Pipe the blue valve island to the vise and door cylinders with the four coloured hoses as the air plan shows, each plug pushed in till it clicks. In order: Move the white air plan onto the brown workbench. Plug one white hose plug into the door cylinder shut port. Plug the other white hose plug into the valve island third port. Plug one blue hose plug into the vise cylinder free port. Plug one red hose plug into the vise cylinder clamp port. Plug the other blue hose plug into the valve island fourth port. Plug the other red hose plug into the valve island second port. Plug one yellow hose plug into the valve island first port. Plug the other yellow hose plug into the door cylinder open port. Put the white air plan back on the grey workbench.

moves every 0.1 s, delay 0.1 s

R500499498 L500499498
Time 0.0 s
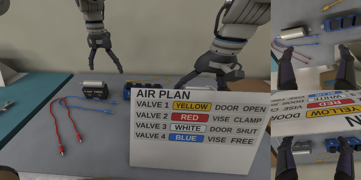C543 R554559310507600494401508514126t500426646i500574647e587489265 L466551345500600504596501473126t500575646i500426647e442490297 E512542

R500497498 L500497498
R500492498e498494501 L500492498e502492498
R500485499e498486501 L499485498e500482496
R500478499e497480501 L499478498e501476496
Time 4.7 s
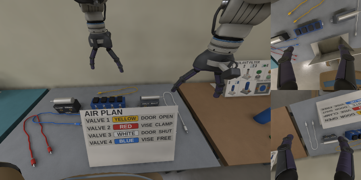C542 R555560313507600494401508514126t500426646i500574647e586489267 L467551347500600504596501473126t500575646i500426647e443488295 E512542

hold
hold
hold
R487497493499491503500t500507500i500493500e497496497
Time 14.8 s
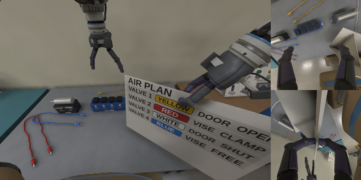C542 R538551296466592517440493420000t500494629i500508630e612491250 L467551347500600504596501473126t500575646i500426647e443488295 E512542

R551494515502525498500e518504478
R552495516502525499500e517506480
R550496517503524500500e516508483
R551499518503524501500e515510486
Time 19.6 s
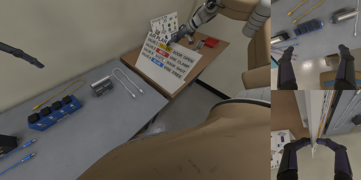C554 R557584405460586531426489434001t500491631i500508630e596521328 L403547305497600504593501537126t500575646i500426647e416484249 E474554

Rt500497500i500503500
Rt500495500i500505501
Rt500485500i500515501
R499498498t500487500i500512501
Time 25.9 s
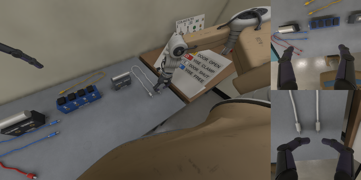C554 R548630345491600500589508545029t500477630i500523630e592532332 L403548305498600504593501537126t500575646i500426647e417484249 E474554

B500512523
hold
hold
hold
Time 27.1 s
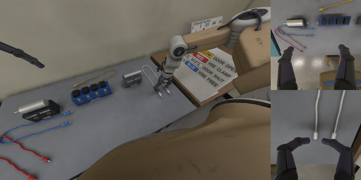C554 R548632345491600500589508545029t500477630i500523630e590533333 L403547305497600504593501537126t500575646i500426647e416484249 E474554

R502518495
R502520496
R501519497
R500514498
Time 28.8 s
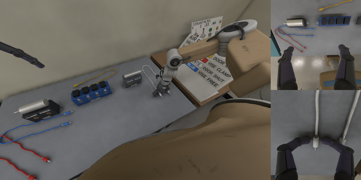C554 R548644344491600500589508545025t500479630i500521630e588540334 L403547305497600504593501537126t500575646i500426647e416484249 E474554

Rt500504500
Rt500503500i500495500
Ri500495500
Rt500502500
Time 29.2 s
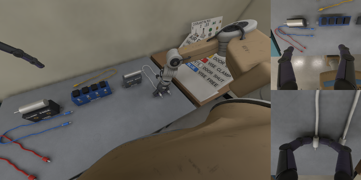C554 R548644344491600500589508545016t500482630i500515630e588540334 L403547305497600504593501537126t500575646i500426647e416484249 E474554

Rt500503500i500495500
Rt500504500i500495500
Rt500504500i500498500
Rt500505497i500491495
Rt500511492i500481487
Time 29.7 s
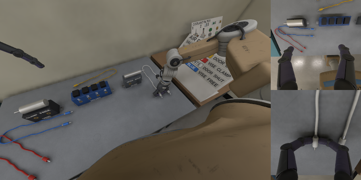C554 R548644344491600500589508545011t500485630i500513631e588540334 L403547305497600504593501537126t500575646i500426647e416484249 E474554

Rt500516488i500474480
Ri500476482
Rt500516490i500475482
Ri500475483
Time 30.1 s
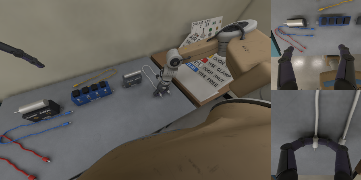C554 R548644344491600500589508545008t500487629i500511629e588540334 L403547305497600504593501537126t500575646i500426647e416484249 E474554

hold
hold
R499494498
R500489498
R500484498
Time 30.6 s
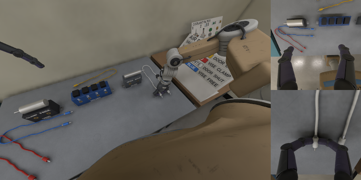C554 R548642344491600500589508545008t500487629i500511629e589539333 L403547305497600504593501537126t500575646i500426647e416484249 E474554

R499480498
R499478499
R499478499
R500485499
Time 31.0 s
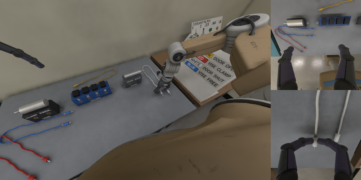C554 R548634344490600500589509545007t500487629i500511630e591535332 L403547305497600504593501537126t500575646i500426647e416484249 E474554

hold
hold
hold
R497492499500509500500
R494485499500519499500
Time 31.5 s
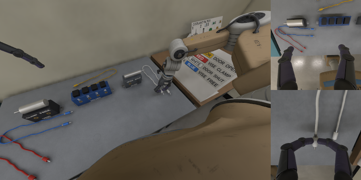C554 R548632344491600500591509540007t500487629i500511630e591534332 L403547305497600504593501537126t500575646i500426647e416484249 E474554

R490485499500528499500e491492503
R485489499500534499500e485494505 Le501502503
R482492500500537499500
R480496501500537500500
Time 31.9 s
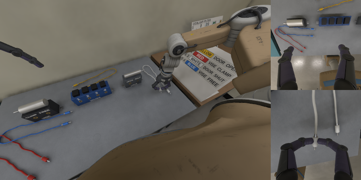C554 R542627343493600504600507494008t500486629i500511630e586531334 L403547305497600504593501537126t500575646i500426647e416484249 E474554

R481500501500538500500
R481500502500538499500
R481501502500538499500
R482502502500538500500
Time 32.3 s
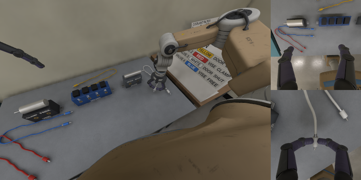C554 R534628344497600507581506442008t500486629i500511630e578534336 L403548305497600504593501537126t500575646i500426647e416484249 E474554

R483502503501537500500
R484501503501537499500e482504504
R485501503500537499500e481501502
R485501503500537500500e483498502
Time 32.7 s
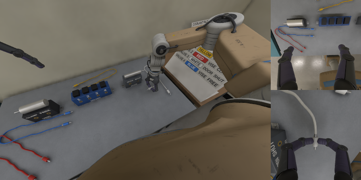C554 R527629345502600507539506408008t500486629i500511630e572535337 L403547305497600504593501537126t500575646i500426647e416484249 E474554

R486501502501538500500t500516489i500475481e484499501
R487500502501539499500e485505501
R488499501500538499500e485502501
R488499500500537499500e484498500
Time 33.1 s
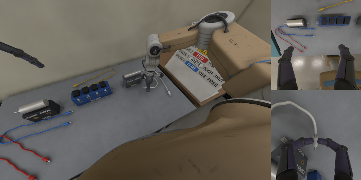C554 R520630346507600505484506402008t500486629i500511630e566536338 L403548305497600504593501537126t500575646i500426647e416484249 E474554

R488498500501537499500
R488499500500538499500
R488502503500537500500e486503500
R489507506500537499500e482504499
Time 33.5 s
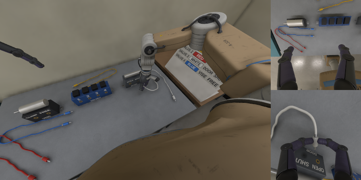C554 R515630347510600501440506420008t500486629i500511630e561537338 L403547305497600504593501537126t500575646i500426647e416484249 E474554

R491510509501530499500
R493512509501521499500
R496507505501511500500
R499502501
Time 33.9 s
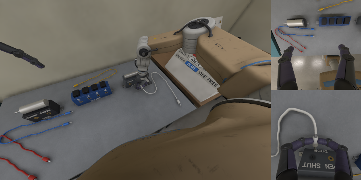C554 R510636352511599497414508450008t500487629i500511630e556541337 L403548305498600504593501537126t500575646i500426647e416484249 E474554

hold
hold
R500498499500500500500
R500498499
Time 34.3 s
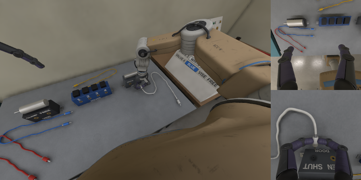C554 R510636352510599498413508450008t500487629i500511630e556541338 L403548305497600504593501537126t500575646i500426647e416484249 E474554

R500498501
R499497504501501500500
R498496507501501501500
R497496509501501501500
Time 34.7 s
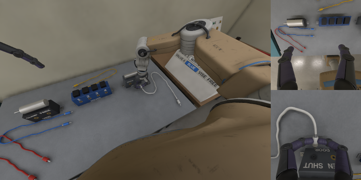C554 R510635354510599498413508451008t500487629i500511630e555540337 L403548305497600504593501537126t500575646i500426647e416484249 E474554

R497497510501501501500
R496497510501501500500
R495498508
R496499505
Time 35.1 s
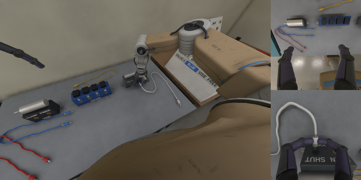C554 R508635359509600499413508452008t500487629i500511630e552540337 L403548305497600504593501537126t500575646i500426647e416484249 E474554

R497499503
R498498503
R499498503
R499498502
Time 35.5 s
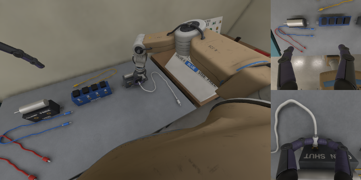C554 R507635361510600498412508452008t500487629i500511630e550541337 L403548305497600504593501537126t500575646i500426647e416484249 E474554

hold
hold
hold
R499498502
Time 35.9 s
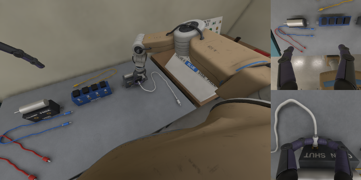C554 R507635361510600499412508452008t500487629i500511630e549541337 L403548305498600504593501537126t500575646i500426647e416484249 E474554

R498498504
R497498505
R497498506
R496498508
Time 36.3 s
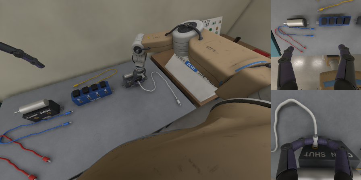C554 R506635363510600498413508452008t500487629i500511630e547541337 L403548305497600504593501537126t500575646i500426647e416485250 E474554

R495498509
R495498509
R495497509
hold
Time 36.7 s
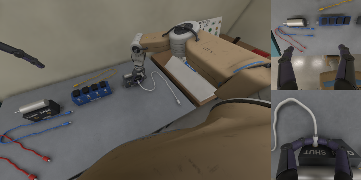C554 R505635365510599498413508452008t500486629i500511630e544542336 L403548305497600504593501537126t500575646i500426647e416485251 E474554

hold
R499498501
R501498497
R502498495
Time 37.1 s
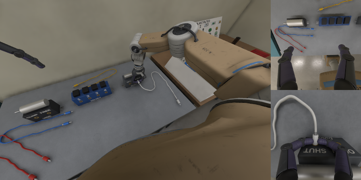C554 R505635365509600499412508452008t500486629i500511630e545541336 L403548305498600504593501537126t500575646i500426647e416485250 E474554

R503498493
R503498492
R502499493500500500500
hold
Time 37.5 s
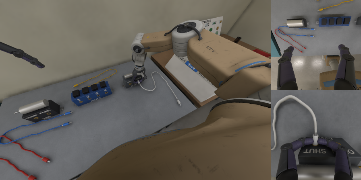C554 R506635363509600500412508452008t500486629i500511630e548541336 L403548304497600504593501537126t500575646i500426647e416484248 E474554

hold
hold
hold
hold
R501499496t500513492i500480486
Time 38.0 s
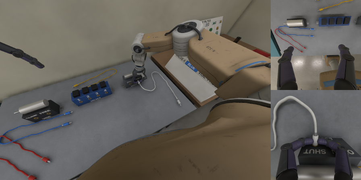C554 R506635363509600499412508452007t500487629i500511630e548541336 L403548304497600504593501537126t500575646i500426647e416484248 E474554

R501499497t500504497i500492496
R501499498t500499500i500501500
Rt500497500i500503500
R501498497t500495500i500505500
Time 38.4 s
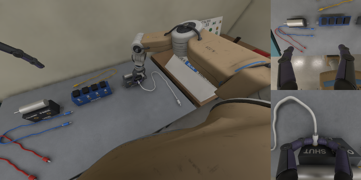C554 R506635363509600499412508452012t500484630i500513630e547541336 L403548305497600504593501537126t500575646i500426647e416484249 E474554

R501497497t500489500i500513500
R501492498t500491501i500511500
R501485497t500496500i500507500
R502476495
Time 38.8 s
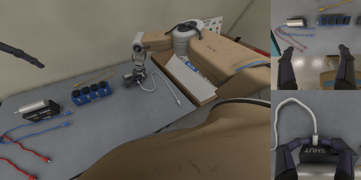C554 R506631363509600499412508452031t500475630i500523630e548539336 L403548305498600504593501537126t500575646i500426647e416484249 E474554

R504470493500498500500
R507468492499491500500t500501500e506473499
R511471490498482500500e506471498
R521478485497472500500
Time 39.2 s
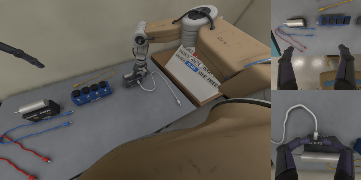C554 R510618359509600500423507437030t500477630i500523630e554528337 L403547305498600504593501537126t500575646i500426647e417484249 E474554

R532485479496464500500
R537493475495462500500
R538499473495461501500
R537502474495460502500
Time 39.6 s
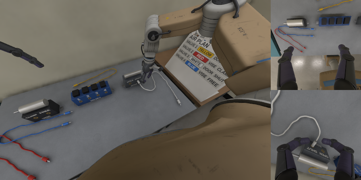C554 R524616350508600499462503408030t500477630i500523630e569523336 L403547305498600504593501537126t500575646i500426647e417484249 E474554

R536502476496461502500
R533502479496462502500
R532501480495461503500
R531500481495461503500
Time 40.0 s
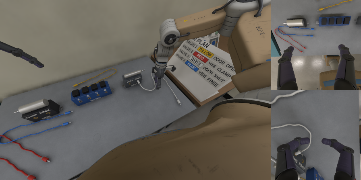C554 R541617340504600497526496404030t500477630i500523630e582522334 L403547305498600504593501537126t500575646i500426647e417484249 E474554

R530499483495461504500
R530499484495461504500
R531499486495462505500
R532500487495462506500
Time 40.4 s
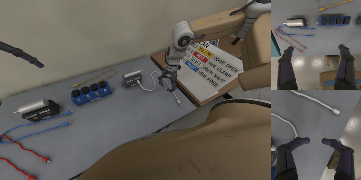C554 R553617335501600492569494428030t500477630i500523630e594523330 L403547305498600504593501537126t500575646i500426647e416484249 E474554

R533500487495461506500
R534502488496461506500e522501488
R533505489496462507500
R532511490495461507500
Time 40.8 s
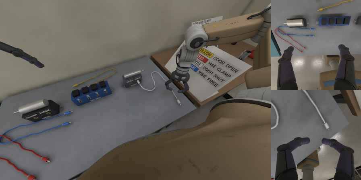C554 R570620331497599484599501483030t500477630i500523630e605525324 L403547305497600504593501537126t500575646i500426647e416484249 E474554

R530517491495463507500
R521522493496470506500e508516497
R510522495497479505500e500517502
R503514497499488502500
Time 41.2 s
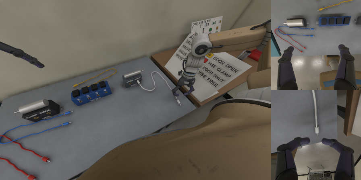C554 R577630329496597476597509522030t500477630i500523630e609531322 L403547305497600504593501537126t500575646i500426647e416485249 E474554

hold
R500498498
R500498498
R500499498
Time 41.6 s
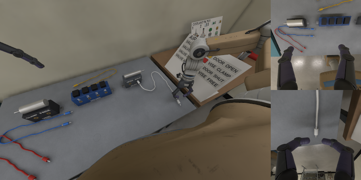C554 R577630329497597477597509523030t500477630i500523630e609532322 L403547305497600504593501537126t500575646i500426647e416485249 E474554

R500504498
R500509498500499501500
R500514497e498513502
R501518496500499500500e498516503
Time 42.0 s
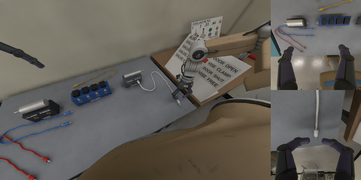C554 R578635328496597476597510524030t500477630i500523630e608535322 L403548305497600504593501537126t500575646i500426647e416485249 E474554

R502520496500499500500e497516504
R501520497e496515503
R500514498e497511502
R499508498e498508501
